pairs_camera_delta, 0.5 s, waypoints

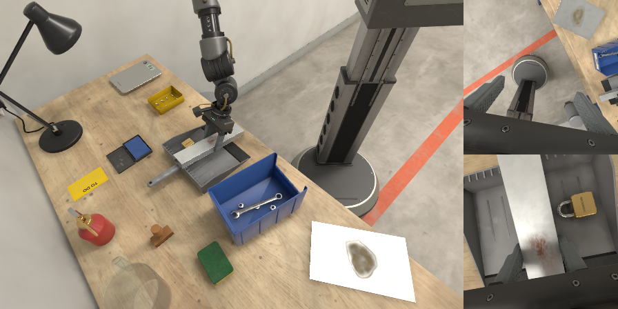R -73 -40 897, -26 78 57, -65 -58 49, 52. L 479 -198 380, 8 59 81, -99 -1 10, 110. Camera 735, -8 -59 -81

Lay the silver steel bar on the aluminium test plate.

R: position x=+2 y=-44 z=-71 rotation rx=+2.1 ry=-0.9 rz=-6.4 grip=-12 | L: position x=+0 y=+0 z=+0
